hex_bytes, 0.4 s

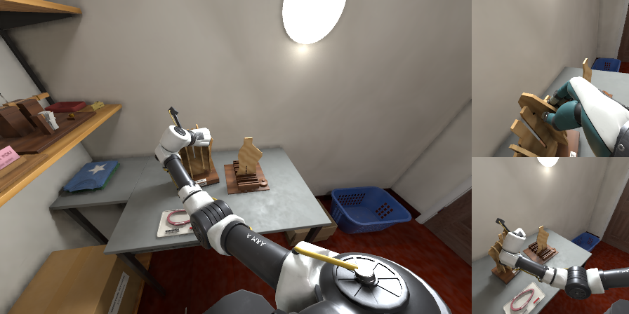R -168 386 658, -28 62 73, 92 -4 39, 1, tips 16 37 125, 19 52 125, 4 53 125, -13 51 122, -27 52 109. Base. Head -33 36. Camera 696, 1 61 79, 100 -1 0

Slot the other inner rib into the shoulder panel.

6FC8068E58028017EEFFF7F37F5804800800800800800800800800800800800800800800800800800
